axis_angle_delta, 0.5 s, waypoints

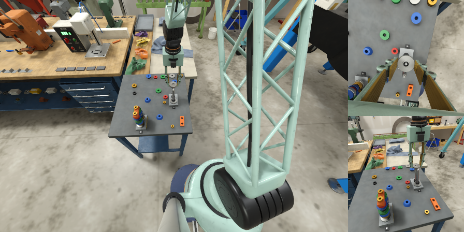R 697 180 186, 0 0 -100, 0 -100 0, 57. Camera 47 206 793, 51 -3 -86, -5 -100 0

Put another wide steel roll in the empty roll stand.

position: 0.0 0.0 -7.0; rotation: -0.86 -0.45 0.23 0.2; gripper: 4.8
